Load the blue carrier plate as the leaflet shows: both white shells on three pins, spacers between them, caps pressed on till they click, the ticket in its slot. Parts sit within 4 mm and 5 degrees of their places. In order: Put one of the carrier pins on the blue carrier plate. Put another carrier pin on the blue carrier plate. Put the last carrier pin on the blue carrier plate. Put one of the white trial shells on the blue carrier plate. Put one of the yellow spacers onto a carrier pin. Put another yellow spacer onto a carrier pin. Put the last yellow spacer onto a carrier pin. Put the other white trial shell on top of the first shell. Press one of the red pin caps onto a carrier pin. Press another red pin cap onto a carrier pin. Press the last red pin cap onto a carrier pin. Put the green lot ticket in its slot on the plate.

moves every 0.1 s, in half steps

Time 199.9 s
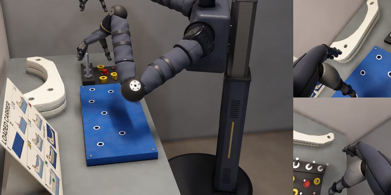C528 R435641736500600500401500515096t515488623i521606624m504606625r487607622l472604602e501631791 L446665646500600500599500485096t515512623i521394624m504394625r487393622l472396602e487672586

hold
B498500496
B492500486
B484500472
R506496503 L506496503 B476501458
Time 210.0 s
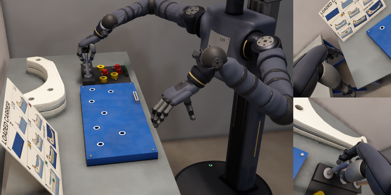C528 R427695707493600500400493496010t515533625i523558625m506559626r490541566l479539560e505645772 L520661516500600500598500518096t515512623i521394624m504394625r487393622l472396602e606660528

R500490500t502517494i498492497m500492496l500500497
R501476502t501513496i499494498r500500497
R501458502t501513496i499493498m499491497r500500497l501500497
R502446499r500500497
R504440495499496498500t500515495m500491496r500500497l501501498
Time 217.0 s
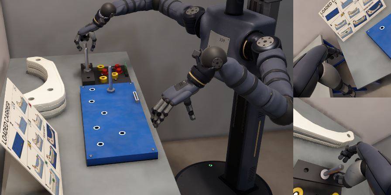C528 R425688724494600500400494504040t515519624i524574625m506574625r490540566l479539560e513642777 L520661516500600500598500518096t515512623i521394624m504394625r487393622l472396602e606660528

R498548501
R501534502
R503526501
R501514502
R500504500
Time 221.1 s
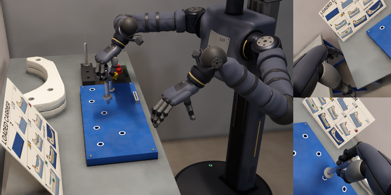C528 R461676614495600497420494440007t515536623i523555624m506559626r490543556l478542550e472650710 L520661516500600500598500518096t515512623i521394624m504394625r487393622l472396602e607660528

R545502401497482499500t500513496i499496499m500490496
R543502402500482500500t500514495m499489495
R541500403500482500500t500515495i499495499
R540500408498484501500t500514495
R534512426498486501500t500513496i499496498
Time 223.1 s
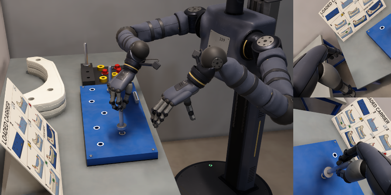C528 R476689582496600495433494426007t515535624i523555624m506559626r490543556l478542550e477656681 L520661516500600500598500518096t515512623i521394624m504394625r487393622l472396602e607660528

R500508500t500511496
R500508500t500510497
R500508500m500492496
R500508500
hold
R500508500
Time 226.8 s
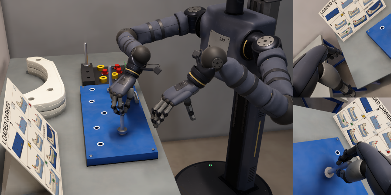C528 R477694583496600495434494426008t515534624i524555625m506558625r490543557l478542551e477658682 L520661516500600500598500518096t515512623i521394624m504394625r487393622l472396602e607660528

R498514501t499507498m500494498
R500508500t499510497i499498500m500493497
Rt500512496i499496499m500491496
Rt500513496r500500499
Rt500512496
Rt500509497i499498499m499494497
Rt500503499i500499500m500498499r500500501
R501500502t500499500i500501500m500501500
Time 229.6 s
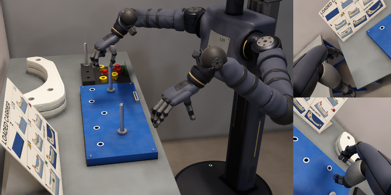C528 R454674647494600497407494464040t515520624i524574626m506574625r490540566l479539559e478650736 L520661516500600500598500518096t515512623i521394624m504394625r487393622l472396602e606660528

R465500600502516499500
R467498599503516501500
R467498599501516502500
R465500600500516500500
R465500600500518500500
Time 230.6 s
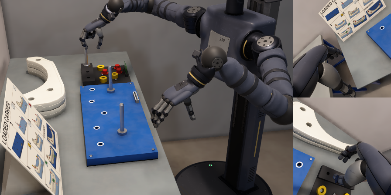C528 R435674702494600499400494494040t515520624i524574626m506574625r490540566l479539559e505644771 L520661516500600500598500518096t515512623i521394624m504394625r487393622l472396602e607660528

R465502600500516500500
R465502605502516499500
R465502605503516501500
R466502602501516502500
R472518592500516500500
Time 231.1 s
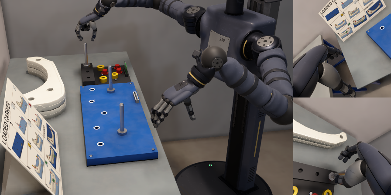C528 R425675730494600501401494509040t515520624i524574626m506574625r490540566l479539559e515640778 L520661516500600500598500518096t515512623i521394624m504394625r487393622l472396602e607660528

R476536576500514500500
R487558546
R496570518
R500564504
R500548500
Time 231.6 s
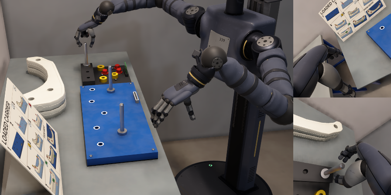C528 R421689741495600501401495515040t515520624i524574626m506574625r490540566l479539559e518639779 L520661516500600500598500518096t515512623i521394624m504394625r487393622l472396602e607660528

R501534497
R501524497
R500514500
R500504500
hold
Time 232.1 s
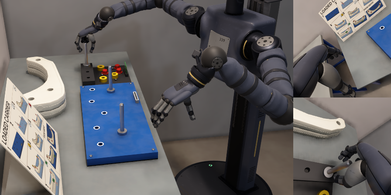C528 R421695741495600501401494515040t515520624i524574626m506574625r490540566l479539559e517639779 L520661516500600500598500518096t515512623i521394624m504394625r487393622l472396602e607660528

hold
R497500499t500508501i500491500m500491500
Rt500511501i500487500m500488500
R497502499t500512500i500487500m500487500
Rt500506500m500494500
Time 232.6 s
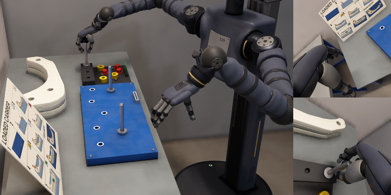C528 R421695741494600501401494515016t515531625i524561626m506562626r490540566l479539559e517639779 L520661516500600500598500518096t515512623i521394624m504394625r487393622l472396602e607660528

Rt500505500i500495500m500495500
Rt500505500
Rt500508497i499495498m500495498l500500499
R498498501t501515494i499492497m499492496r500500497l500500497
R498486501t501512495m499493496l501500497
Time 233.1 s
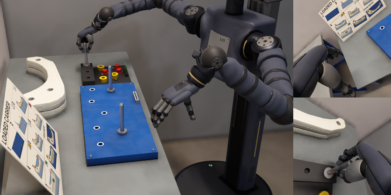C528 R421695741495600501401495515007t516535624i523555624m506559625r490540564l479539558e517639779 L520661516500600500598500518096t515512623i521394624m504394625r487393622l472396602e607660528

R500470500i499496498m500493496r500500497
R502454499t500512496m500491496r500500497l501501498
R503444498i499497499l500500498e501506502
R504434486500494500500t500517494i499494498m499489495r500500497l500500498
R505434468500488500500t501519492i499493497m500488494r500500497l500500498
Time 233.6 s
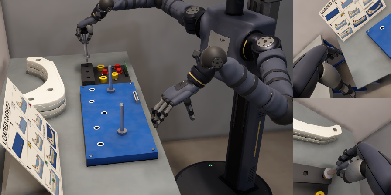C528 R421681739494600501401494512005t516536623i523554624m506559625r490540560l479540554e517640779 L520661516500600500598500518096t515512623i521394624m504394625r487393622l472396602e606660528

R511452434500484500500m500488494l500501498
R517476405500482500500t500518493i498494498m500487494r500501497l500501498
R519492392500484500500t500517494l500501498
R521498391500484500500
R521500391500484500500t499516494i499495498m499490495r499501499l500501499
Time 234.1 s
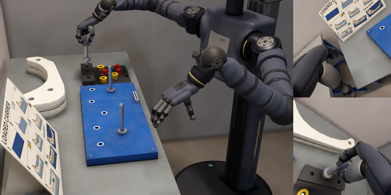C528 R426676713494600500400494497005t516536623i523553624m507559625r491541557l479541551e509643774 L520661516500600500598500518096t515512623i521394624m504394625r487393622l472396602e606660528

R519496392500484500500t499514495i500496498m499491496e450512464
R519496392500484500500t499512496i500497499r499501499e447510459
R522496389500482500500t499511497i499498500m500492497r500502499e446512453
R524500388500482500500m500490496
R524502388499484498500t499510497i499498499m500491496
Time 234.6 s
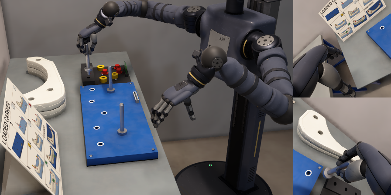C528 R432676683494600499402494481006t516536624i523554625m506559625r490543556l478542551e494647762 L520661516500600500598500518096t515512623i521394624m504394625r487393622l472396602e607659528

R523502390499484498500t499508497i500499499m500493497
R523500390498484501500t498506498i500500499m500494498
R522500393498484501500t498504499i500501501m500495498e454506427
R522500393500484500500t498506498i500500501m500493497
R522500393500484500500t499508497i500498499m499492496
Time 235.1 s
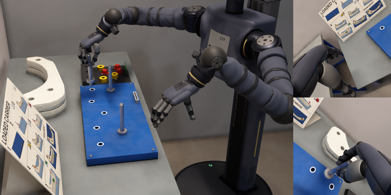C528 R439676653494600498406494466008t515534624i523555625m507560626r490543556l478542551e481650742 L520661516500600500598500518096t515512623i521394624m504394625r487393622l472396602e607659528

R522502393500484500500t500507498i500498499m499494497
R523502390500484500500t500505498i500500499
R524500388498482501500t500508498i500499500m500493497
R524500388498482501500t500511496i499498499m500492496
R520500390498484501500t500514496i499496499m500490496
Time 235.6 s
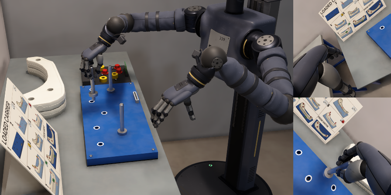C528 R445677623495600497413494452007t515535624i523554624m506559625r490543556l478542551e473652717 L520661516500600500598500518096t515512623i521394624m504394625r487393622l472396602e607659528

R518498391498484501500t500513496
R519500392500484500500
R522500393500484500500t500512496m499491496
R524498392498484501500t500510497i499498499m499492496
R524498392498484501500t499508498i500499500m500493497
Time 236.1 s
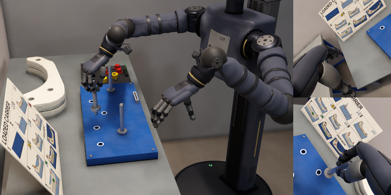C528 R451677593496600497421495439006t515535624i523554624m506559625r490543556l478542551e474650691 L520661516500600500598500518096t515512623i521394624m504394625r487393622l472396602e607659528

R521496391498484501500t499507498
R520496394498484501500t499507498i500500499
R519500400498484501500t499506498i500501500m500494497
R515512418498486501500t499504499m500495498r500499501
R512522440498490501500m499494497l500500501
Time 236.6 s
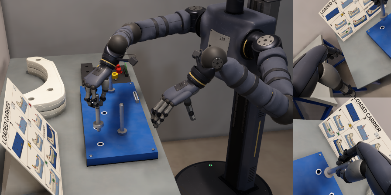C528 R456679567496600496430495428008t515534624i524555625m507559625r490543556l478542551e482647667 L520661516500600500598500518096t515512623i521394624m504394625r487393622l472396602e607659528

R505532465t500506498i500499500e517518470
R500538484i499498499e510526485
R499534494
R500522500t499508498i499497499m500493497
R501510502t500512497i500496499m500492497
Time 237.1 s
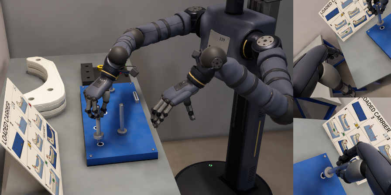C528 R457687563496600496431494428007t515534624i523554624m506558625r490542557l478542552e484651663 L520661516500600500598500518096t515512623i521394624m504394625r487393622l472396602e607659528

Rt500514496i499495499m500491496l501500499
Rt500513496i499496499r500501499
R500500500t499509497i499498499m500492497l500500499
R501500502t499505499i500501500m500494498
R504502502t499504499m500495498r500499501l500500501
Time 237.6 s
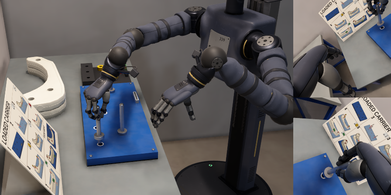C528 R457687563496600495431494428007t515534625i523554625m507559626r490543556l478542551e484652663 L520661516500600500598500518096t515512623i521394624m504394625r487393622l472396602e607659528

R506506506t499503499i500501500m500496498r500499502l501499502
R505508504t500503499r500499503l501499503
R501508502t500503499i500501500m500497499r500499504l501499503
R500506500t500503499l500499503
R500506500t500505499i500499500
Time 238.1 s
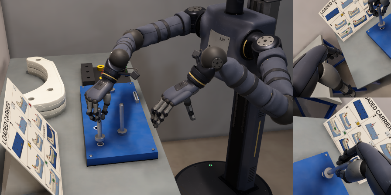C528 R457689564496600496431494428009t515533625i523555625m507559626r490541561l479540555e484653664 L520661516500600500598500518096t515512623i521394624m504394625r487393622l472396602e607659528

R500508500t500506498m499495498
R500508500t500507498i500498500r500500499l500500499
hold
Rt500505499r500500498
Rm500496498l501501499
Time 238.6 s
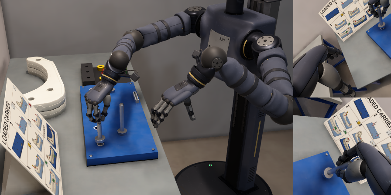C528 R457691564496600496431494428008t515533624i523554625m506559626r490541560l478540554e484654664 L520661516500600500598500518096t515512623i521394624m504394625r487393622l472396602e607659528

Rt500504499
R503500501t500503499i500501500r500500501l501500501
R502506499m500497499r500500502
R502514499t499502499r500500503l500499502
R502518499t499504499
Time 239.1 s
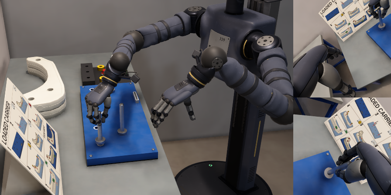C528 R458693563496600496431494428009t516533624i523555625m506559626r490541561l479540555e484655664 L520661516500600500598500518096t515512623i521394624m504394625r487393622l472396602e607659528

R500518500t499506498i500499499m500496498
R501512502t500508498i500498499m500495498r499500499l500501499
Rr499500497l500501498
Rt500510497i499497499m499494497
Rm499493497r500501497l500501498
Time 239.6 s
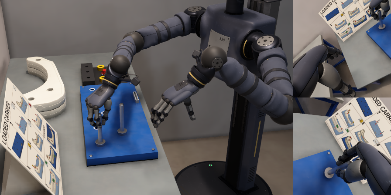C528 R458695563496600495431494428007t515534624i523554624m506559626r490541559l478541554e484656664 L520661516500600500598500518096t515512623i521394624m504394625r487393622l472396602e607659528

Rt500507498m500495497
R500498500t500502500i500499500m501498500r500500501l501500500
Rt500499500i501501500m501501500l500499501
R500496500t500498500i501503500m500502500
R500494500t500497500i500504500m500503500
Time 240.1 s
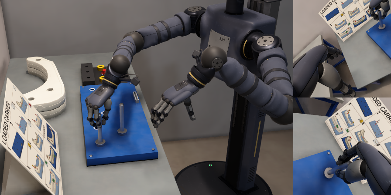C528 R458695563496600496431494428011t516532624i524556624m507561626r490542560l478540554e484656664 L520661516500600500598500518096t515512623i521394624m504394625r487393622l472396602e607659528

R500484500t500496500i500505500m500504500
R503472501500504500500t500488500i500514501m500512500r500500502l500500502
R503446501500508500500t500481500i500522501m500519499r500498503
R499424503502510499500t500476500i500527501m500524499r500499505
R488418523502514499500t500474500i500528500m500525500r500499503l500500502
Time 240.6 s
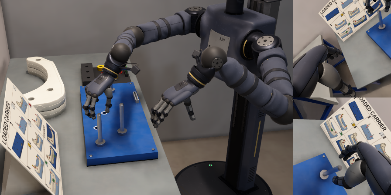C528 R458681564496600496427495432059t515509625i524583626m507584625r490540564l478540556e484649662 L520661516500600500598500518096t515512623i521394624m504394625r487393622l472396602e607659528

R474428547502516499500t500475499i500527499m499526500r500500502
R458458572501516497500t500483498r500500501e473488550
R448488587501514497500r500500501l501500501e469508566
R443500594502514499500l501499502
R443496594502514499500l501500501
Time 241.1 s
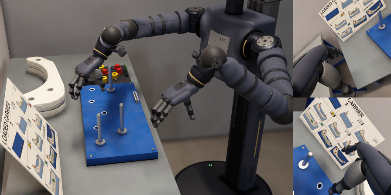C528 R445674585496600498418496444096t515488623i524604625m506606625r490540566l479540559e477646676 L520661516500600500598500518096t515512623i521394624m504394625r487393622l472396602e607659528

R445500593501514497500t500499500l500499501
R445502593501514497500
R443502594502514499500
R443500594502514499500
R445502593502514499500e495510567
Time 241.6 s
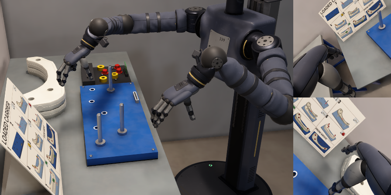C528 R429674611498600498411497455096t515488623i524604625m506606625r490540566l478539559e473647697 L520661516500600500598500518096t515512623i521394624m504394625r487393622l472396602e607659528

R447502592502514499500
R447502592501514497500
R446496595499512498500
R444500596500514500500
R443500594502514499500
